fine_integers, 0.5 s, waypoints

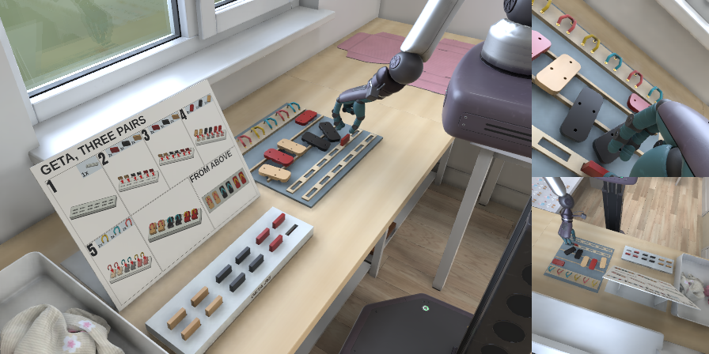R 418 -168 64, 5 0 -100, 99 -10 5, 19, tips 15 30 125, 23 64 126, 6 64 125, -10 40 66, -22 39 59. Base. Camera 58 839 703, 41 -67 -61, -85 -52 0
41800,-16832,6425,23001,20831,589,1922,1467,2952,12462,2344,6398,12572,574,6351,12523,-965,4033,6599,-2152,3944,5909,0,0,0

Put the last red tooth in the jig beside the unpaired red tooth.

41856,-16919,3281,23008,20818,442,1951,1467,2869,12459,2343,6403,12571,572,6358,12520,-965,4033,6611,-2176,3953,5943,0,5,-1
